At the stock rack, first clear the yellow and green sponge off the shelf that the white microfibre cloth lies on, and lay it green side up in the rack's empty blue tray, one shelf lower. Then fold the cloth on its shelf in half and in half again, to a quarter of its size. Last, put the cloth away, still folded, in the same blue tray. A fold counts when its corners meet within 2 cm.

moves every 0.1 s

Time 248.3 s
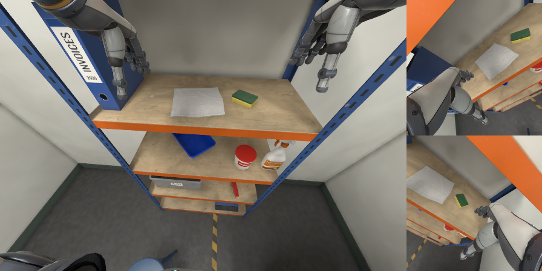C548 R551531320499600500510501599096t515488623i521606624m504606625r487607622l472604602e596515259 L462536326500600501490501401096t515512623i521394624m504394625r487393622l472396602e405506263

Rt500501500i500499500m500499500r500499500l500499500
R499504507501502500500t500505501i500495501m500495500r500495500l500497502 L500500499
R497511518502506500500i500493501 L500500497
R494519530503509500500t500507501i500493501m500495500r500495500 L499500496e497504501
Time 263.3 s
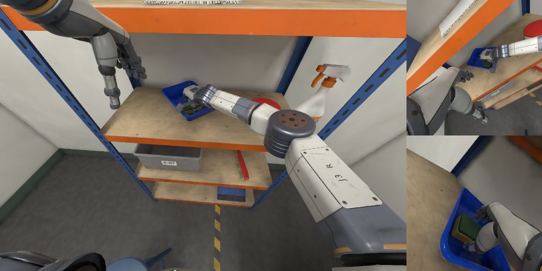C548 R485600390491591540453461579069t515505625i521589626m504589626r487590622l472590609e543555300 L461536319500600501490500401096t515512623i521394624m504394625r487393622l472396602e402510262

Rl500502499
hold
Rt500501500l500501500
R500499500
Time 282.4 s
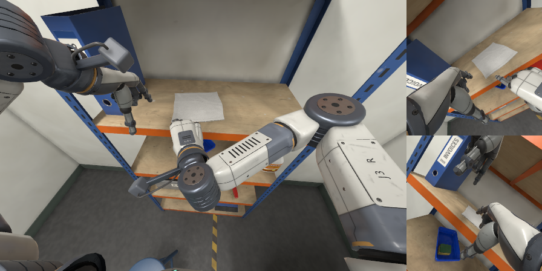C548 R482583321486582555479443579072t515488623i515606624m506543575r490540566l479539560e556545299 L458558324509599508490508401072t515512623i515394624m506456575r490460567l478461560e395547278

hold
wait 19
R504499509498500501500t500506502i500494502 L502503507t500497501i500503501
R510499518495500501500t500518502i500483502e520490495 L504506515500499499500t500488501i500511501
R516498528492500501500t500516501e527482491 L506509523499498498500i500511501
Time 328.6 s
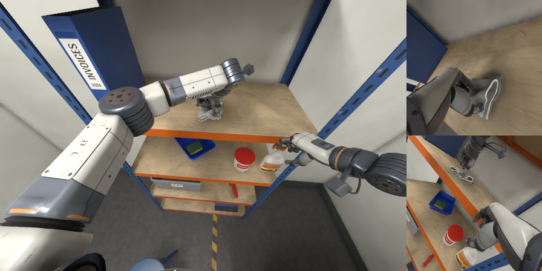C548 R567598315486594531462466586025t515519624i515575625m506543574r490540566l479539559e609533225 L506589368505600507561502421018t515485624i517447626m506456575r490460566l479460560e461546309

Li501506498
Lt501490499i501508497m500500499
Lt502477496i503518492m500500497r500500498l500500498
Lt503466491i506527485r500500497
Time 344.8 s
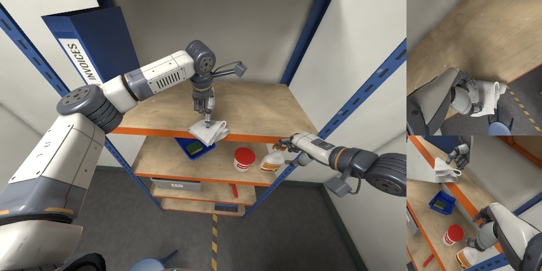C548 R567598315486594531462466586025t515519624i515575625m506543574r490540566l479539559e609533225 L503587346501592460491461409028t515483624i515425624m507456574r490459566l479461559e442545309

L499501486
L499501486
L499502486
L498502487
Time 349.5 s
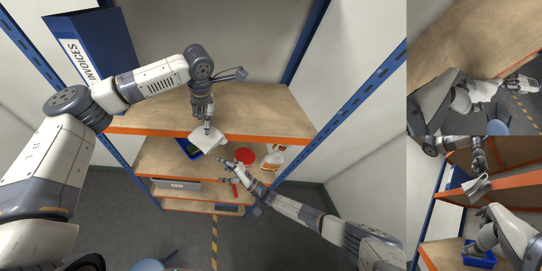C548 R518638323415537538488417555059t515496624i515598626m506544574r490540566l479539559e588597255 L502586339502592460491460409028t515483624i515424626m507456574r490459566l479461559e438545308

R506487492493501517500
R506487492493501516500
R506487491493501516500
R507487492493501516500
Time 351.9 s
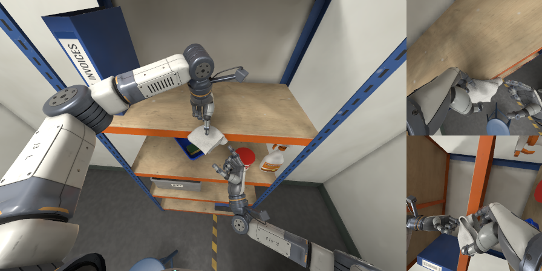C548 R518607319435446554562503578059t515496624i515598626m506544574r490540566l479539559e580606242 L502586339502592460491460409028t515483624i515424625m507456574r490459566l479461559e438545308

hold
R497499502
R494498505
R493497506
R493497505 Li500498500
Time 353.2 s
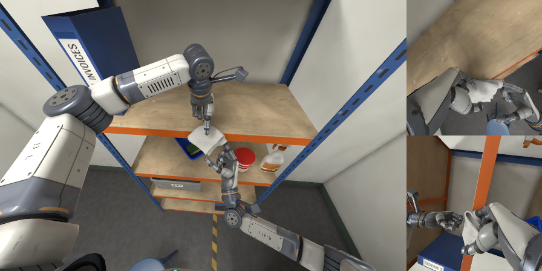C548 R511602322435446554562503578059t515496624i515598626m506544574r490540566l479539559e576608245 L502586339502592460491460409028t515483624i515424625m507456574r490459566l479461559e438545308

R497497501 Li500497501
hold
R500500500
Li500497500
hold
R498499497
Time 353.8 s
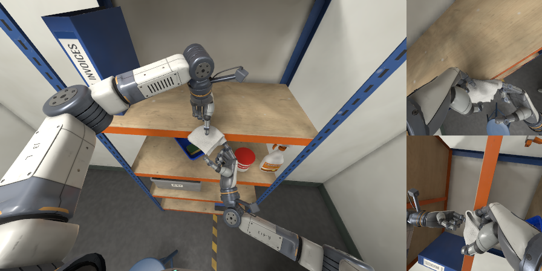C548 R511601322435446554562503578059t515496624i515598626m506544574r490540566l479539559e576608245 L502586339502592460491460409028t515483624i515424626m507456574r490459566l479461559e438545308

R496498495
R495499494
R494500494
R493501495
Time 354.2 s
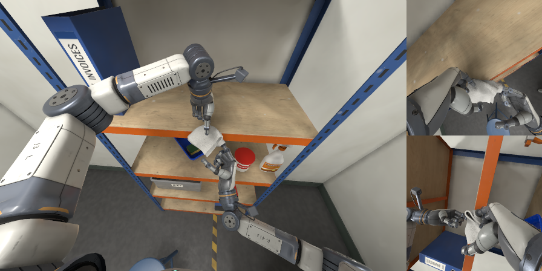C548 R508600320435446554563503578059t515496624i515598626m506544574r490540566l479539559e575609243 L502586339502592460491460409028t515483624i515424626m507456574r490459566l479461559e438545308

R493502496
R493504497
R493504498
R493505498
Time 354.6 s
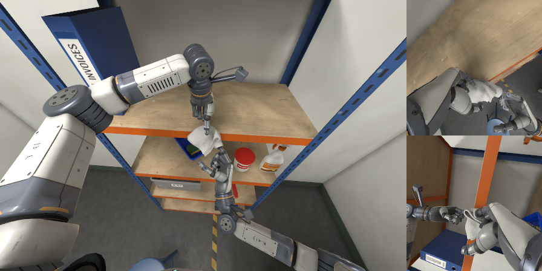C548 R505601318435446554563503578059t515496624i515598626m506544574r490540566l479539559e573610243 L502586339502592460491460409028t515483624i515424625m507456574r490459566l479461559e438545308

R493505498
R493504498
R493504498
hold
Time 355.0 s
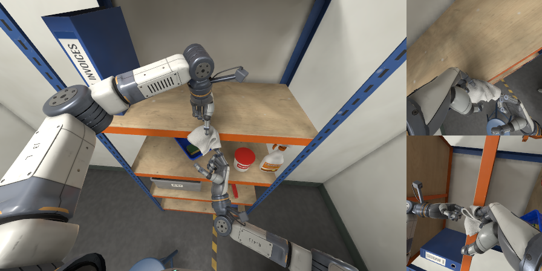C548 R502603317435446554563503578059t515496624i515598626m506544574r490540566l479539559e570612243 L502586339502592460491460409028t515483624i515424625m507456574r490459566l479461559e438545308

hold
R500500501
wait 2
Li500497500
R500498500499501499500
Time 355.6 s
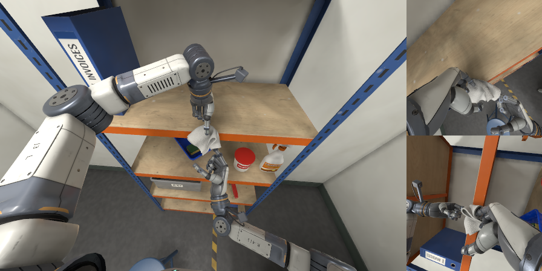C548 R502603317435446554563503578059t515496624i515598626m506544574r490540566l479539559e570612243 L502586339502592460491460409028t515483624i515424625m507456574r490459566l479461559e438545308

R499495499498504497500
R498492498497506496500
R497490498496506496500
R497491498496506496500e497502495
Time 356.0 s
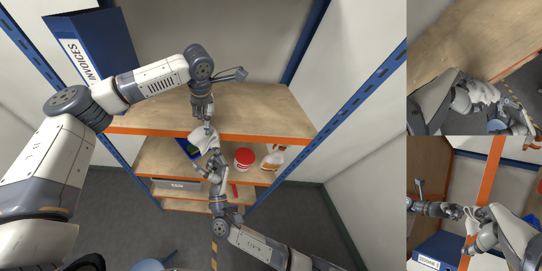C548 R501600317437453562569503572059t515496624i515598626m506544574r490540566l479539559e569613240 L502586339502592460491460409028t515483624i515424625m507456574r490459566l479461559e438545308

R497491498496507495500
R497491498497507495500 Li500498500
R497490498497507496500
R497490498496506496500
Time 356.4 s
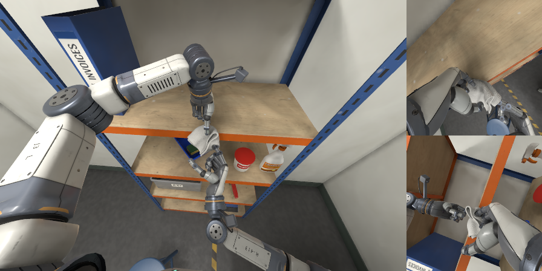C548 R500596316441461571576502565059t515496624i515598626m506544574r490540566l479539559e566614238 L502586339502592460491460409028t515483624i515424625m507456574r490459566l479461559e438545308

R498491498496506496500
R498491498497506496500
R498492499497506496500
R498494499498504497500
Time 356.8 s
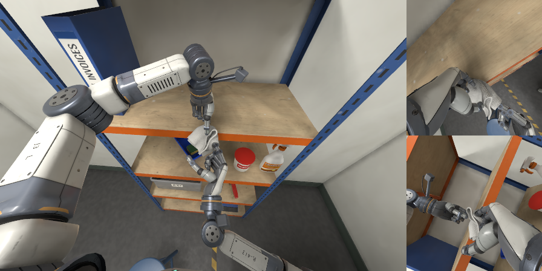C548 R499593316445468577582500558059t515496624i515598626m506544574r490540566l479539559e562615235 L502586339502592460491460409028t515483624i515424625m507456574r490459566l479461559e438545308

hold
hold
R500500501500500500500
Li500498501
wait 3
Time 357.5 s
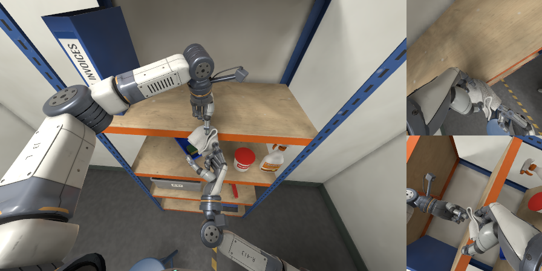C548 R499593316445469578582500557059t515496624i515598626m506544574r490540566l479539559e561615235 L502586339502592460491460409028t515483624i515424626m507456574r490459566l479461559e438545308

R500503500503501493500 L500502499
R501506501506501487500e504500497
R501507502507501484500e500501487
R502507502506501483500e498501484
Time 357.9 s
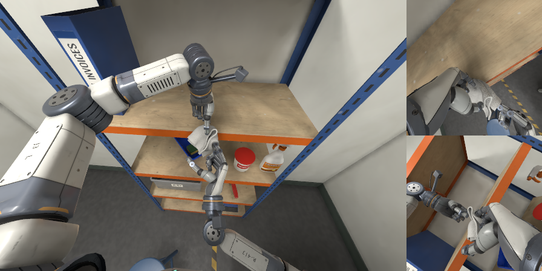C548 R499594316442473576581483556059t515496624i515598626m506544574r490540566l479539559e561615232 L502586338502592460491460409028t515483624i515424626m507456574r490459566l479461559e438545308

R502507502506501483500e499499488
R502507503507501484500e501499492
R503507503507501484500e502499495
R503507503507502484500e503499496
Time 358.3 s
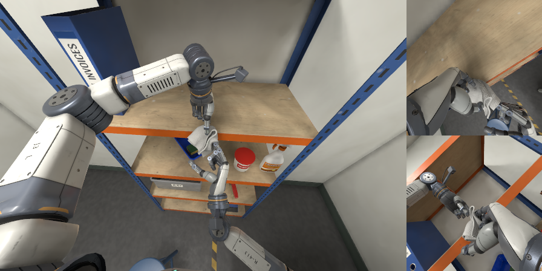C548 R500597317437480575576461553059t515496624i515598626m506544574r490540566l479539559e562615228 L502586338502592460491460409028t515483624i515424626m507456574r490459566l479461559e438545308

R503506503507502484500e504499497
R504506503507501483500e505498497 Li499497500
R504505503506501483500e506498498
R504504503506501484500e506498499
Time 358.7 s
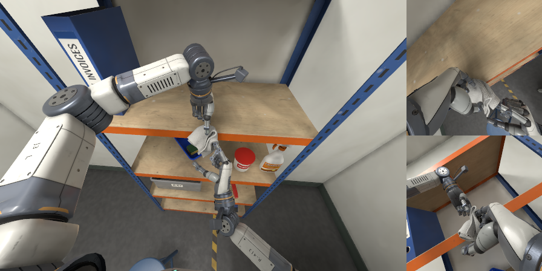C548 R501601318434490575562436546059t515496624i515598626m506544574r490540566l479539559e564614227 L502586338502592460491460409028t515483624i515424626m507456574r490459566l479461559e438545308

R505504503507501484500e506498500
R505504503507501484500e506498500 Li500498499
R505504504507501484500e506498500
R505503504507502484500e507498501
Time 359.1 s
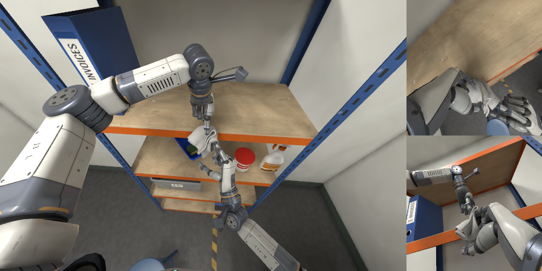C548 R503602320434498575545419537059t515496624i515598626m506544574r490540566l479539559e566614227 L502586338502592460491460409028t515483624i515424625m507456574r490459566l479461559e438545308

R506503504507502484500e508497501 Li500498501
R506502503507501483500e508497500 Lt500496500i501501501
R506502504507501483500e508497500 Lt500492499i501506500m500500497r500500498l500500498
R505501504506501485500e508497501 Lt500491499i501507499r500500497
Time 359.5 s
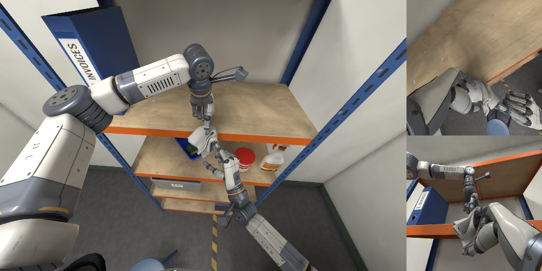C548 R506604321436507577523407528059t515496624i515598626m506544574r490540566l479539559e570612227 L502586338502592460491460409023t515480624i516426625m507456574r490459566l479461559e438545308

R503500502504501491500e505498501 Lm500500497l500500497
Lt500498500i500501500m500500497r500500497
Lm500500497r499500497l500500498
R500501500 Lt500501501i499498501
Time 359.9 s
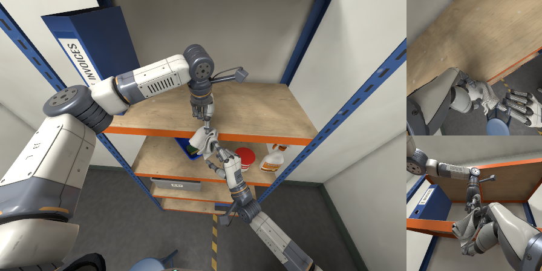C548 R506604322437510577515404524059t515496624i515598626m506544574r490540566l479539559e571612228 L502587338501591459491460409016t515474624i516431624m507456569r490459562l479460556e438545308

Lm500500501r500499500
Lr500500502l500500501
Li500500501m500500502l500500502
Lm500500502r500500502
Lt500499500
Lm500500502r500500501l501500501
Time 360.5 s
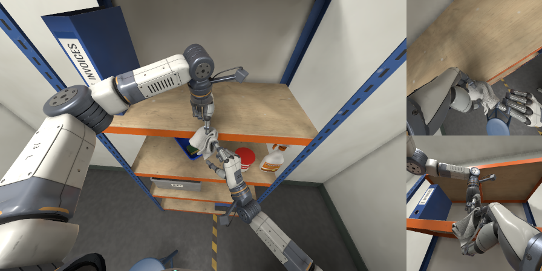C548 R507604322437510577516404525059t515496624i515598626m506544574r490540566l479539559e571612228 L502587338501591460491460409016t515475624i516431625m507457572r490459564l478460557e438545308

Lt500498500i499500500
Lr500500501
Ll500500501
Li500501500
R502500501500499500500
R506499501501497501500
R509499502503496502500 Lt500499500
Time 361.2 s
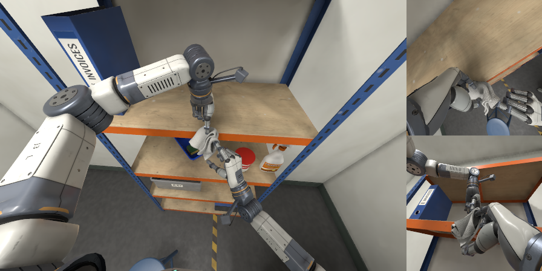C548 R508604322436509576516404524059t515496624i515598626m506544574r490540566l479539559e573611229 L502587338501591459491460409013t515473624i515433625m507457572r490459565l479461559e438545308

R510500502503496502500
R509500502502496502500 Lt500510500i500489500m500500502r500501501l500500501
R508499502502496503500 Li500487500
R509500502503496503500 Li500487500r500500501
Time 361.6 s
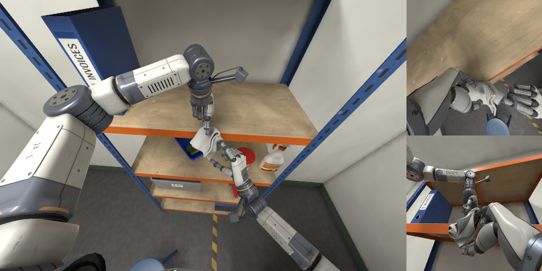C548 R511604322431504572518404522059t515496624i515598626m506544574r490540566l479539559e576609232 L502587338501591459491460409023t515480625i515428625m507457574r490460565l478461559e438545308

R509500503503497502500 Li500490500
R507500502502498501500
Li499493500
hold
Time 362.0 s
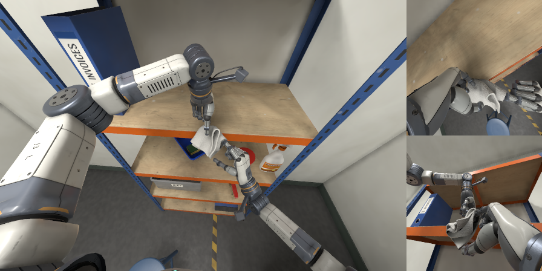C548 R514603323429500570519404519059t515496624i515598626m506544574r490540566l479539559e578608235 L502586338501591460491460409028t515483624i516423625m507457574r490460566l478461560e438545308

Li499494501
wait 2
Li500495501
R499501502
Li499496500
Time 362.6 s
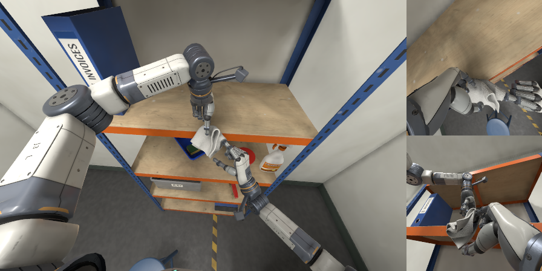C548 R514604323429500570519404519059t515496624i515598626m506544574r490540566l479539559e578608235 L502586338502592460491460409029t515483624i515423626m507457574r490460566l478461560e438545308

hold
hold
hold
R500500500499500501500t500502500
R498499500497501503500t500506500i500496500
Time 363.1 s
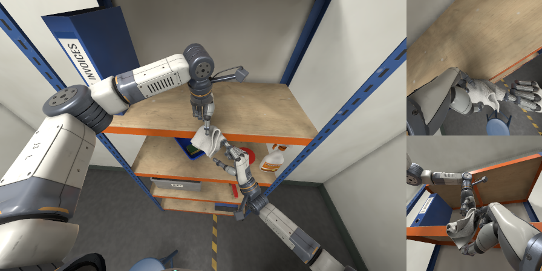C548 R514604323429500570520404520058t515498624i515597626m506544574r490540566l479539559e578609235 L502586338502592460491460409028t515483624i515423625m507457574r490460566l478461560e438545308

R496497500495503505500t500506500
R495496500495504505500i500497499 Li500496501
R495497501496504505500i500497499
R497499504504504503500t500504500i500498500
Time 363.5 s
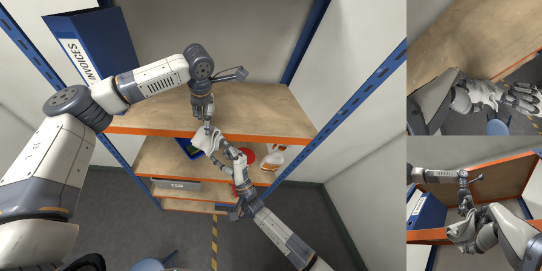C548 R512602323433498574528407524050t515503624i515592625m506544574r490540566l479539559e574611232 L502586338502592460491460409028t515483624i515423626m507457574r490460566l478461560e438545308

R498501506512503501500t500501500i500498500 Li500497500
R499503507516502500500
R499503508516502500500
R499503508516503500500t500499500
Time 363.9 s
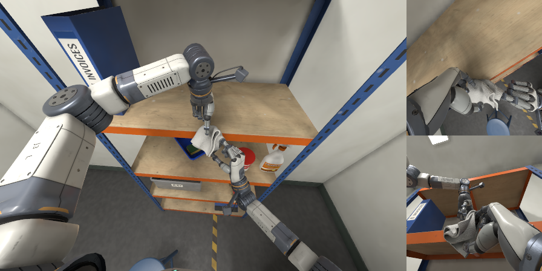C548 R512603326436481574529404501048t515504624i515590625m506544574r490540566l479539559e568613239 L502586338502592460491460409028t515483624i515424626m507457574r490460566l478461560e438545308

R499503508516503499500
R499503508516503499500
R499502508515504499500e486496530
R499502507513504499500e489494530
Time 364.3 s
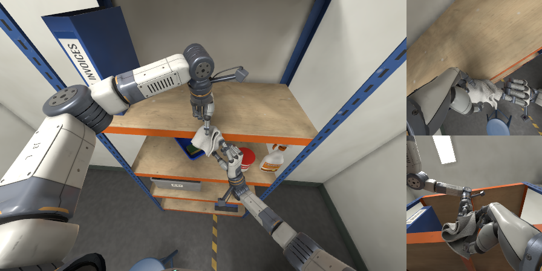C548 R512603329439465571527406477048t515504624i515590625m506544574r490540566l479539559e561613251 L502586338501592460491460409028t515483624i515424626m507457574r490460566l478461560e438545308

R500502507511503499500e490494525 Li499497500
R500501504506502500500e494497515
R500500502502501500500
hold
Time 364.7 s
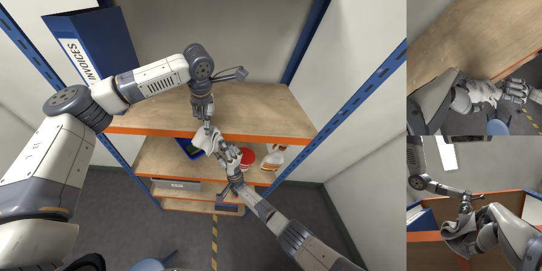C548 R512603330441460570525409469048t515504624i515590625m506544574r490540566l479539559e559611258 L502586338502592460491460409028t515483624i515424625m507457574r490460566l478461560e438545308

hold
hold
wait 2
R503501500497500501500
R506503501495499502500
